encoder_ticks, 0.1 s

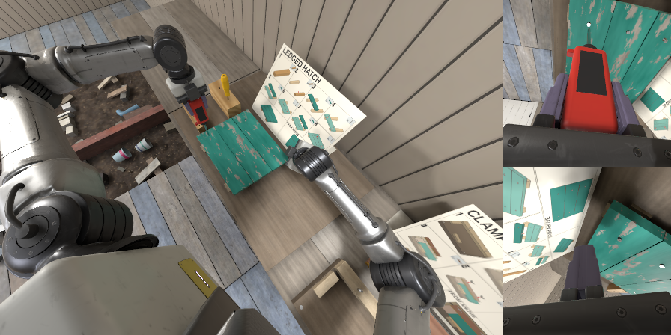R joints 59 12 -77 99 38 -70 -23, 517 105 163, 44 42 -80, -83 -15 -54, 0. L joints 93 86 -92 119 98 -88 107, 382 434 273, -3 -13 -99, 96 -27 0, 42. Torso joints 344. Base. Head 41 68. Camera 203 37 708, 28 25 -93, 66 -75 0
2723,2184,1177,3177,2483,1248,1785,0,3101,3027,999,3399,3158,1049,3267,42,344,0,0,2048,2516,2819

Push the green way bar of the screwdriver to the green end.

2720,2151,1190,3134,2491,1184,1851,0,3102,3027,1000,3399,3159,1047,3267,31,344,0,0,2048,2516,2819
